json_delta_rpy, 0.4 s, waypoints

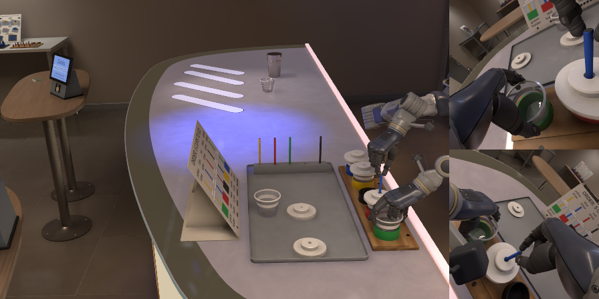R 441 107 177, 7 4 -100, 88 47 8, 2, tips 15 35 125, 16 59 126, 6 45 65, -10 42 58, -22 41 53. L 445 222 74, 20 -12 -97, -96 -22 -17, 85, tips 14 2 124, 24 -101 125, 6 -95 126, -10 -42 58, -22 -41 52. Base. Camera 905 1629 917, 2 -92 -39, -100 -1 -4

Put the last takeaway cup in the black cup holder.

{"right": {"position": {"x": 10.7, "y": -32.0, "z": 36.8}, "rotation": {"roll": -0.1, "pitch": 0.1, "yaw": -1.9}, "grip": 0.12, "thumb": {"thumb_x": 0.0, "thumb_y": -6.4, "thumb_z": 0.0}, "index": {"index_x": -0.9, "index_y": 7.4, "index_z": 0.0}, "middle": {"middle_x": 0.0, "middle_y": -1.5, "middle_z": 5.0}, "ring": {"ring_x": 0.0, "ring_y": -1.1, "ring_z": 6.5}, "little": {"little_x": -0.1, "little_y": -1.0, "little_z": 5.5}}, "left": {"position": {"x": 0.0, "y": 0.0, "z": 29.5}, "rotation": {"roll": 0.0, "pitch": -0.1, "yaw": 0.0}, "grip": 1.00, "thumb": {"thumb_x": 1.0, "thumb_y": 11.0, "thumb_z": -1.5}, "index": {"index_x": -1.0, "index_y": -4.6, "index_z": -0.4}, "middle": {"middle_x": 0.0, "middle_y": -11.3, "middle_z": 0.0}, "ring": {"ring_x": 0.0, "ring_y": 0.0, "ring_z": 3.5}, "little": {"little_x": 0.2, "little_y": 1.6, "little_z": 6.5}}, "base": {"forward": -0.2, "left": 0.0, "turn_left": 0.0}}
